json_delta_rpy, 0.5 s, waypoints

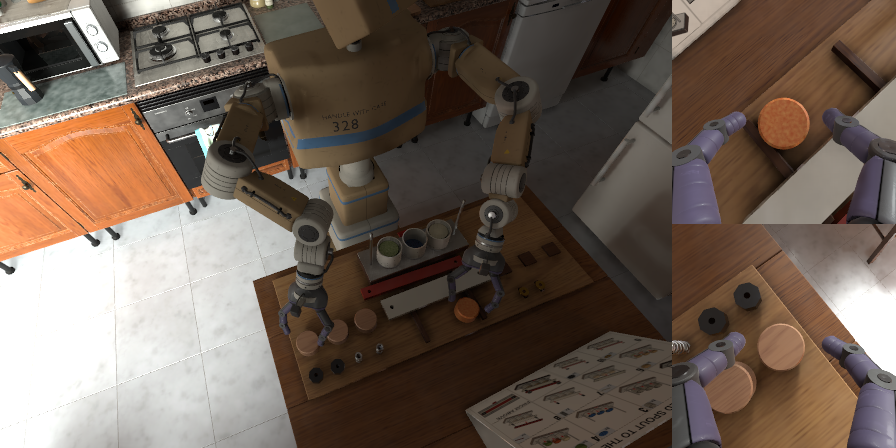R 546 -352 87, 41 -34 -85, -64 -77 0, 70, tips 0 -44 146, 0 43 147. L 615 55 76, 45 -38 -81, -64 -77 0, 70, tips 0 43 146, 0 -43 147. Base. Camera 868 -324 963, -55 14 -82, 35 94 -7

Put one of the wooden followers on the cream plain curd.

{"right": {"position": {"x": 0.3, "y": -0.8, "z": -0.1}, "rotation": {"roll": -0.4, "pitch": 0.3, "yaw": 0.7}, "grip": 0.56, "thumb": {"thumb_x": 0.0, "thumb_y": -0.8, "thumb_z": 0.0}, "index": {"index_x": 0.0, "index_y": -0.9, "index_z": 0.0}}, "left": {"position": {"x": 0.3, "y": 1.5, "z": -32.6}, "rotation": {"roll": 0.2, "pitch": 0.3, "yaw": -0.4}, "thumb": {"thumb_x": 0.0, "thumb_y": 0.3, "thumb_z": 0.0}, "index": {"index_x": 0.0, "index_y": 0.1, "index_z": 0.0}}}
